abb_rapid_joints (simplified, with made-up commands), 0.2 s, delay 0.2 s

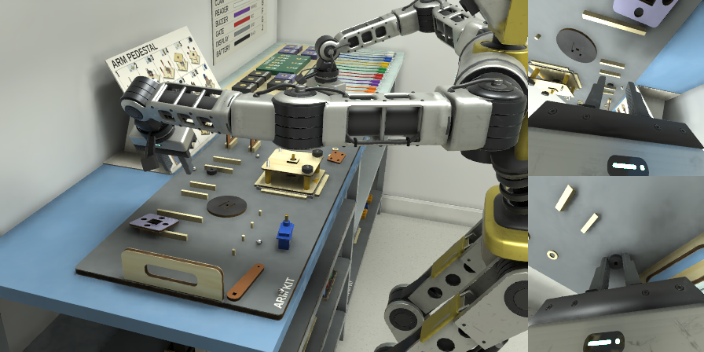R joints 106 61 -123 91 -83 71 -35, 458 -367 25, -1 0 -100, 88 -47 0, 24. L joints 90 28 -94 37 -55 83 -82, 613 213 107, 2 -53 -85, 100 4 0, 37. Torso joints 360. Base. Camera 97 1110 588, 31 -84 -44, -94 -35 1
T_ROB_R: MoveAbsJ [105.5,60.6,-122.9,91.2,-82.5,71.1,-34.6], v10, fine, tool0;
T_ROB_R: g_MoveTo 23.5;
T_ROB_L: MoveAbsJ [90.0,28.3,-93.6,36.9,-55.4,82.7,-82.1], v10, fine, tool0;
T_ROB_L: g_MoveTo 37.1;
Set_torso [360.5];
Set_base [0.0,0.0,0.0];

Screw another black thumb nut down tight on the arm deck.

T_ROB_R: MoveAbsJ [107.7,60.1,-121.6,93.1,-81.9,74.0,-35.9], v150, fine, tool0;
T_ROB_R: g_MoveTo 11.2;
T_ROB_L: MoveAbsJ [90.0,28.3,-93.5,36.7,-55.4,82.7,-82.2], v10, fine, tool0;
Set_base [-0.1,0.0,0.0];
